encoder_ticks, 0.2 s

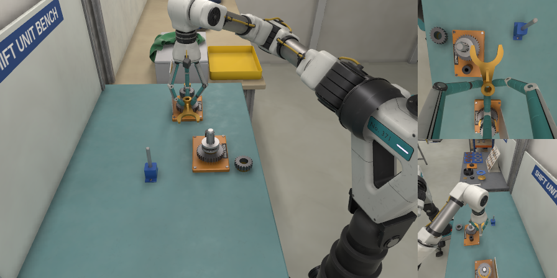R joints 128 95 -98 125 102 -112 76, 375 -502 180, 2 -1 -100, 72 -69 2, 21, tips 0 -16 198, 15 9 199, -15 8 199. Torso joints 304. Base. Camera 577 373 723, -24 -75 -62, -95 30 0
3506,3125,936,3473,3209,769,2918,21,0,-16,198,15,9,199,-15,8,199,304,0,0,2048

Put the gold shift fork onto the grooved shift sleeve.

3503,3204,996,3537,3243,714,2941,7,0,-2,193,-11,-2,188,9,-3,189,304,0,0,2048
